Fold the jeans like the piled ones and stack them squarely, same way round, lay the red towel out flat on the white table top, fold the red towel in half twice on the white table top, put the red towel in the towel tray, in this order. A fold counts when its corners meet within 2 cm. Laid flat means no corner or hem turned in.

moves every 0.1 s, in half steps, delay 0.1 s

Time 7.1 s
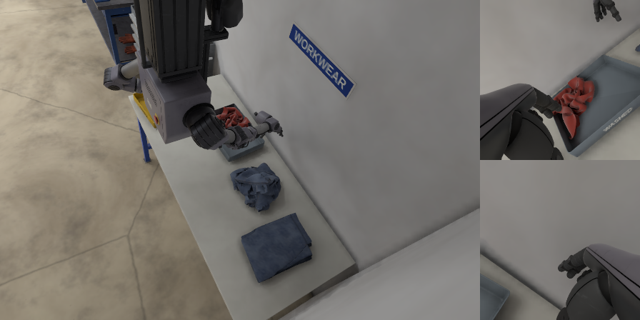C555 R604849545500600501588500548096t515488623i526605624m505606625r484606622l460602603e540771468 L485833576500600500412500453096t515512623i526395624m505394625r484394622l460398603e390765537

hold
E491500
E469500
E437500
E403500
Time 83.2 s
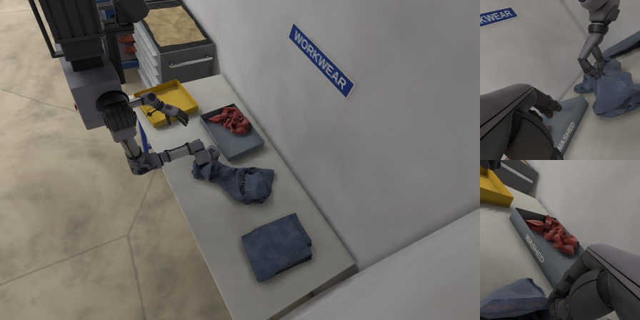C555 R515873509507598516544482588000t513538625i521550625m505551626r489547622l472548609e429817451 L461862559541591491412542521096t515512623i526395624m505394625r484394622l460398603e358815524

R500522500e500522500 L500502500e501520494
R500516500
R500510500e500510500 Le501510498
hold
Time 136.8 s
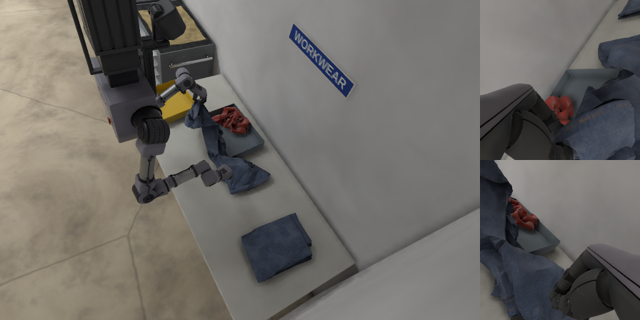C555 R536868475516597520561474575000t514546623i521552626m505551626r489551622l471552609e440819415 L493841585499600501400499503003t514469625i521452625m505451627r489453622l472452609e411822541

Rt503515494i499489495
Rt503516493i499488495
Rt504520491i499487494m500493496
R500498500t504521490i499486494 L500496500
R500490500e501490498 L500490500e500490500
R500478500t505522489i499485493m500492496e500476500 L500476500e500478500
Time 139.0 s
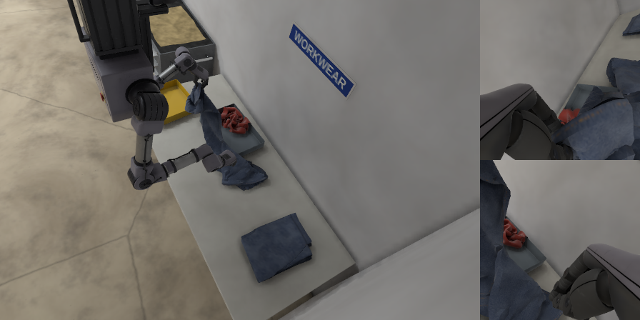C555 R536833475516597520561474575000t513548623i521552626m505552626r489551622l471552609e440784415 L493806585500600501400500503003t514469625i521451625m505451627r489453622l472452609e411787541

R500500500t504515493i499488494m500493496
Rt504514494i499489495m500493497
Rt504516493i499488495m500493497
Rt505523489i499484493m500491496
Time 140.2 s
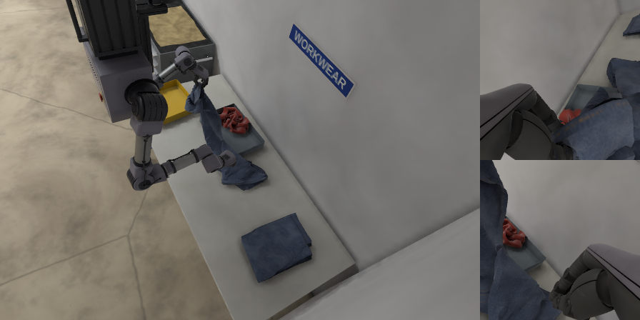C555 R536833474516597520561474575000t513547623i521552626m505552626r489551622l471552609e440784414 L493806585499600501400499503003t514469625i521451625m505451627r489453622l472452609e411787542

Rt504519491 L502498517 B494494500
L504498518 B494493500
Ri499486494 L505496519 B494493500
L504496521 B493493500
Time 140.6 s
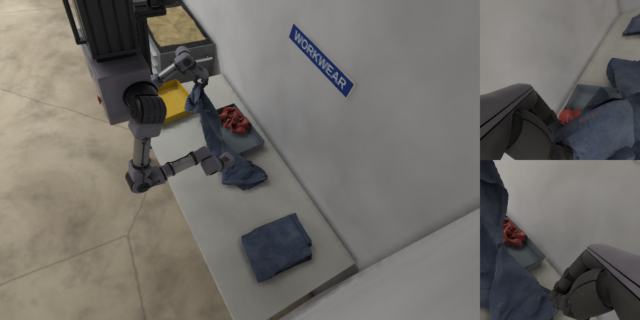C555 R535833470516597520561474575000t513548623i521552626m505552626r489551622l471552609e439784410 L493806584499600501400499503003t514469625i521451625m505451627r489453622l472452609e410787542

Rt505519491 L505498524 B492492500
L505498524 B492491500
L506498526 B491491500
L508496527 B491490500
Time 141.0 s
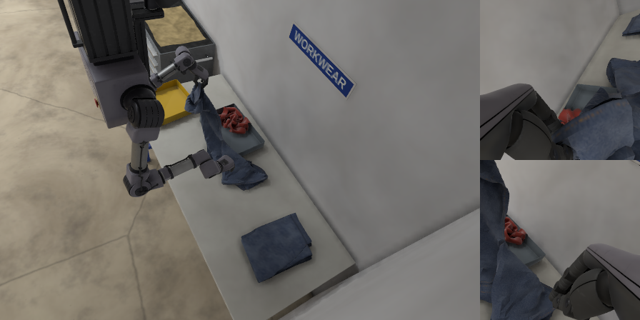C555 R534833466516597520561474575000t513548623i521552626m505552626r489551622l471552609e438784406 L493806584499600500400499503003t514469625i521451625m505451627r489453622l472452609e409786543

L507498529 B490490500
L508498530 B490489501
L507498532 B490489501
L506498531 B489488500
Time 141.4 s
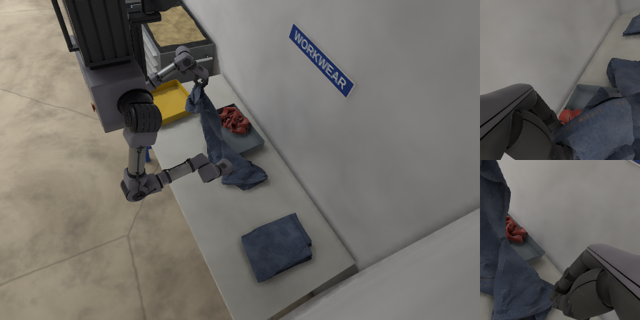C555 R532833460516597520561474575000t513548623i521552626m505552626r489551622l471552609e437784400 L493806585499600501400499503003t514469625i521451625m505451627r489453622l472452609e408785543

L507496532 B489488500
L506496533 B489488500
L509496537 B488488500
L508498534 B488487500
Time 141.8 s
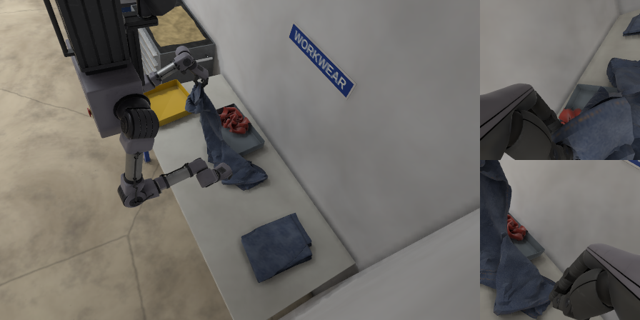C555 R531833453516597520561474575000t513548623i521552626m505552626r489551622l471552609e435784394 L493806585499600501400499503003t514469625i521451625m505451627r489453622l472452609e407783543

L508498534 B488487500
L510498535 B488487500
L510496535 B487487500
L507498536 B487487500
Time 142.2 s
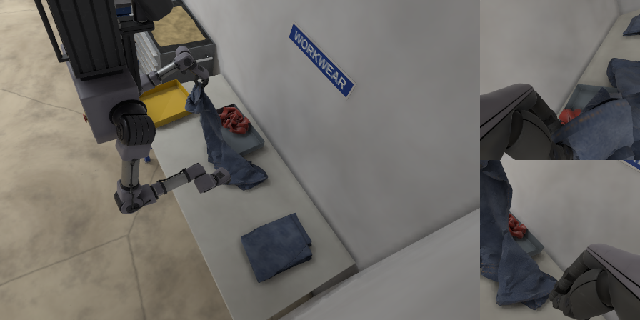C555 R528833445516597520561474575000t513548623i521552626m505552626r489551622l471552609e433784385 L493806585499600500400499503003t514469625i521451625m505451627r489453622l472452609e408779541

L508498534 B488487500
L508496534 B488487500
L509496537 B488487501
L507498536 B488487501
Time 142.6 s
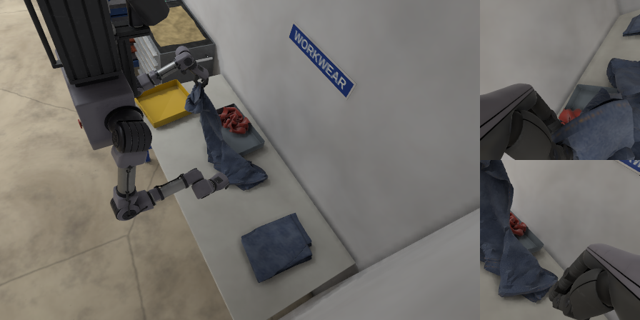C555 R527833439516597520561474575000t513548623i521552626m505552626r489551622l471552609e431784379 L493806585499600500400499503003t514469625i521451625m505451627r489453622l472452609e408777539

L508498534 B488487500
L508496534 B488487500
L506498533 B488488500
L508496534 B489488500
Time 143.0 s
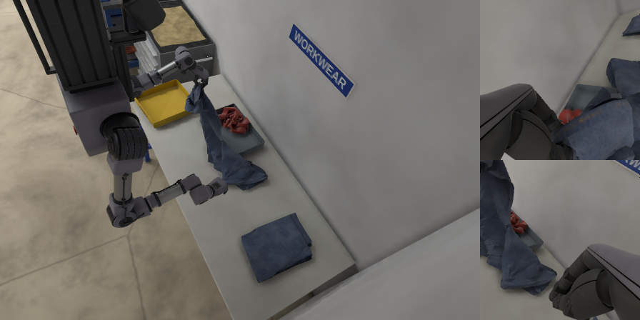C555 R525833432516597520561474575000t513548623i521552626m505552626r489551622l471552609e430784372 L493806585499600500400499503003t514469625i521451625m505451627r489453622l472452609e409774536

L509496533 B489488500
L509498528 B490488500
L507498529 B490489500
L507496529 B490490500
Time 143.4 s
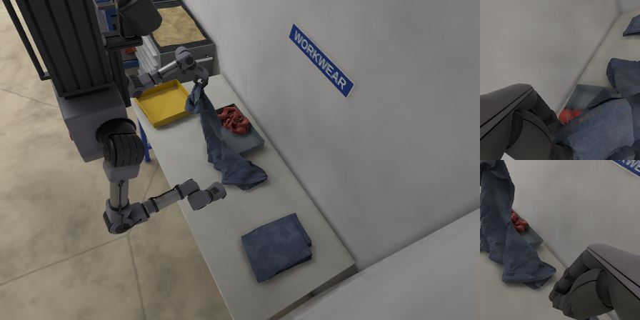C555 R523833425516597520561474575000t513548623i521552626m505552626r489551622l471552609e428784366 L493806585499600500400499503003t514469625i521451625m505451627r489453622l472452609e411770533

L506496526 B491491500
L506496526 B491491500
L506496526 B492491500
L503498523 B492492500
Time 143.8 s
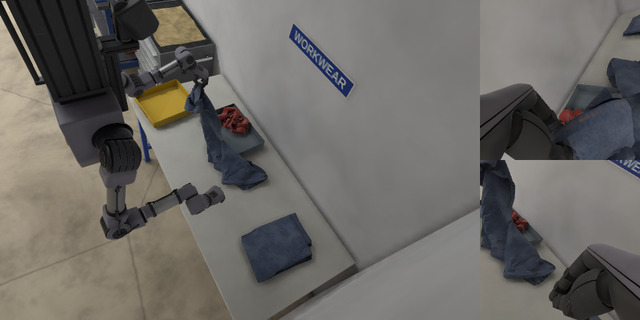C555 R522833420516597520561474575000t513548623i521552626m505552626r489551622l471552609e426784360 L493806585499600500400499503003t514469625i521451625m505451627r489453622l472452609e413767531

L504498521 B493492500
L505496519 B493493500
L506496517 B494493500
L504496518 B495494500
